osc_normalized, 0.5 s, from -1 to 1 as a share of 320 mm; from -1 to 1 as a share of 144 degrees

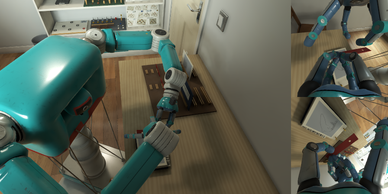R 433 -25 958, -25 51 -82, -34 75 57, 35, tips 0 -25 111, 96 0 108, 0 23 111, -96 0 108. L 458 18 938, 1 -83 -55, -52 -47 71, 0, tips 0 6 122, 6 0 122, 0 -7 123, -6 0 122. Base. Camera 526 -369 1549, -22 64 -74, 94 33 0

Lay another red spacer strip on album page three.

[0.000, 0.000, 0.000, 0.000, 0.000, 0.000, 0.43, 0.000, 0.000, 0.000, 0.000, 0.000, 0.000, 0.000, 0.000, 0.000, 0.000, 0.000, 0.000, -0.001, -0.010, -0.001, -0.004, 0.002, 0.006, 1.00, 0.000, 0.000, 0.000, 0.000, 0.000, 0.000, 0.000, 0.000, 0.000, 0.000, 0.000, 0.000, 0.000, 0.000, 0.000]
